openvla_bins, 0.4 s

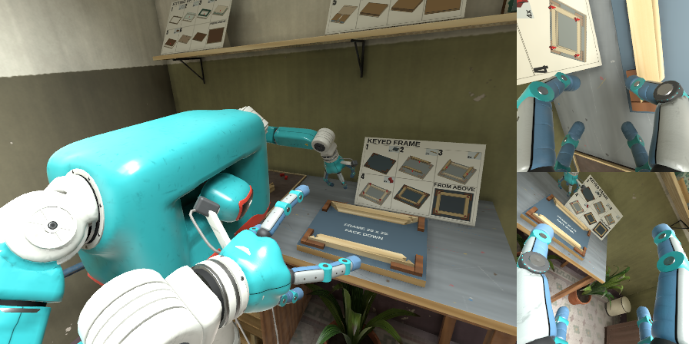R 54 97 359, 66 -10 74, 75 13 -65, 126, tips 0 -73 123, 72 0 123, 0 72 123, -72 0 123. L 337 31 1088, 48 68 56, 7 61 -79, 68, tips 0 41 124, 41 0 123, 0 -41 123, -41 0 123. Base. Camera 620, -8 -92 -39

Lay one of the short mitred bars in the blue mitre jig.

128 128 128 128 128 128 255 128 128 128 128 128 128 128 128 128 128 128 128 113 109 178 107 65 57 138 128 128 128 128 128 128 128 128 128 128 128 128 128 128 128
